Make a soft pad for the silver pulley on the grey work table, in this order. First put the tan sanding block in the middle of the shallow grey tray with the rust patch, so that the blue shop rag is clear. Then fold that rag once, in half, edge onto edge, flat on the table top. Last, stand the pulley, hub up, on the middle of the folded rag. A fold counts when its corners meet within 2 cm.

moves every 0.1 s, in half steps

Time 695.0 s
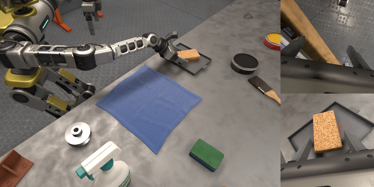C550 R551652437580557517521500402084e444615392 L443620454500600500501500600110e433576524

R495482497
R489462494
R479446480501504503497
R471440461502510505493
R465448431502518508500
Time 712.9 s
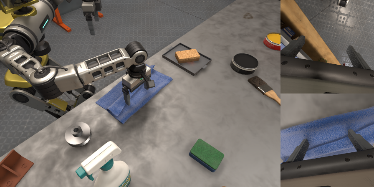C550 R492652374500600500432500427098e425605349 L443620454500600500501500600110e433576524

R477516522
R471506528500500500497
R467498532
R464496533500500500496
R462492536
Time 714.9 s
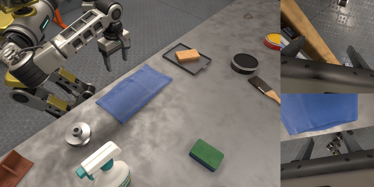C550 R473623388500600500432500427079e419590348 L443620454500600500501500600110e433577524

R465516435500502500500
R453520419500502500507
R447524409500502500500
R444524406499502502507
R443524405499502502500
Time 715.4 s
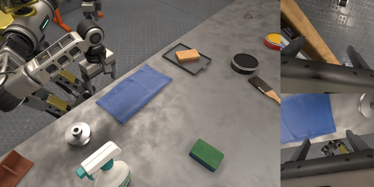C550 R460629365500600500431500428093e403598333 L443620454500600500501500600110e433577524

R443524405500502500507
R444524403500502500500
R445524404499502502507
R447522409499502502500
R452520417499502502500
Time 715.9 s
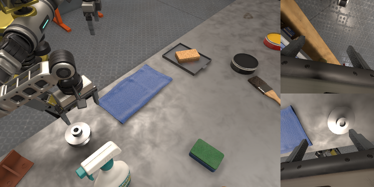C550 R445635339500600500429500429107e382608325 L443620454500600500501500600110e433577524

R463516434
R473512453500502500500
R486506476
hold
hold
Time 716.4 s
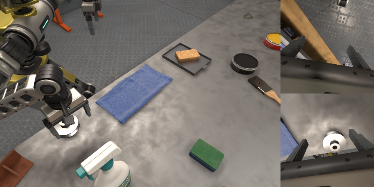C550 R440637331500600500429500430107e374612323 L443620454500600500501500600110e433577524

hold
R485506510
R470512522
R456518531
R451522535
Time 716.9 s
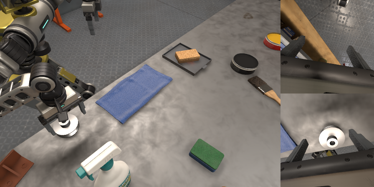C550 R433640336500600500429500430107e369614323 L443620454500600500501500600110e433577524

R453528531
R464534524e463524505
R481544514e477518504
R495548504e480512503
R498546499e489508503
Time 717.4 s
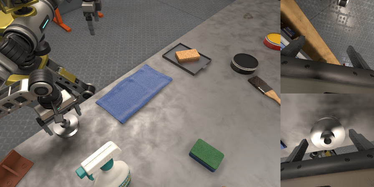C550 R426651340500600500429500430107e360619324 L443620454500600500501500600110e433577524

R498536499
R500522500
hold
hold
R500498500500500500460
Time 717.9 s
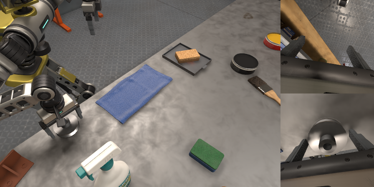C550 R426655340500600500429500430107e359620324 L443620454500600500501500600110e433576524

R500500500500500500460
R500500500500500500460
R500500500500500500490
R500500500500500500490
R500500500500500500490
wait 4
R502480501
R507458504
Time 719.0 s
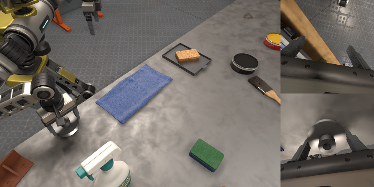C550 R427653340500600500429500430086e359620324 L443620453500600500501500600110e433577524

R524448518
R546448532
R570456547
R586468559
R593482563
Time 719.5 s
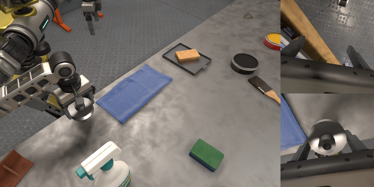C550 R444642352499600500429499430086e378610324 L443620453500600500501500600110e433576524

R592490564
R592494564e596460532
R595496564e596462541
R595496564e592468548
R595498564e590474556
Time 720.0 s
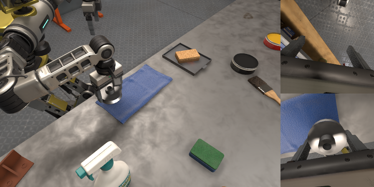C550 R469641370499600500429499430086e405600334 L443620453500600500501500600110e433576524

R593498563e586480563
R590502561e581484569
R575514550
R558528536
R537538520
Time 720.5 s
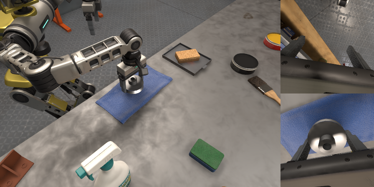C550 R489646383499600500429500430086e424598350 L443620454500600500501500600110e433576524

R521542512
R510536503
R504526500
R500512500
R498502499
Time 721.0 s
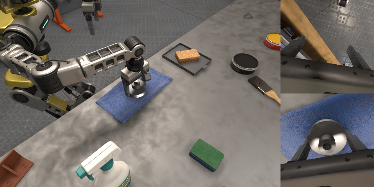C550 R491653385500600500429500430086e427601352 L443620454500600500501500600110e433576524

hold
hold
R500498500
hold
R500498500
hold
hold
R500498500
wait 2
R500498500500500500523
R500500500
hold
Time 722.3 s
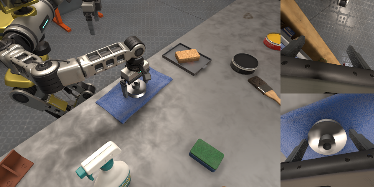C550 R491653384500600500429500430109e427601352 L443620454500600500501500600110e433576524

hold
hold
R500488500
R500466500
R497444501
R493430501
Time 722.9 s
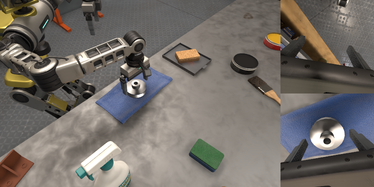C550 R491646385500600500429500430109e427599353 L443620454500600500501500600110e433576524

R483418502
R473412503
R469422503
R473440503
R483464502
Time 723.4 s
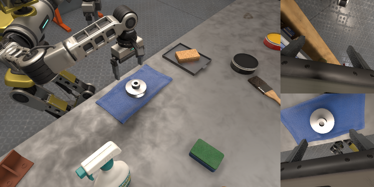C550 R485626385500600500429500430109e423591352 L443620454500600500501500600110e433576524

hold
hold
hold
R500500500
hold
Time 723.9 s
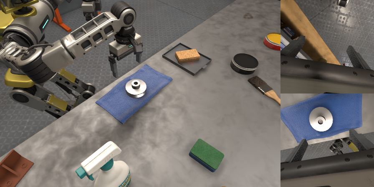C550 R484624385500600500429500430109e423590352 L443620454500600500501500600110e433576524

hold
hold
hold
hold
hold
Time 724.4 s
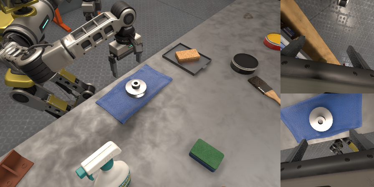C550 R484624385500600500429500430109e423590352 L443620454500600500501500600110e433576524

done
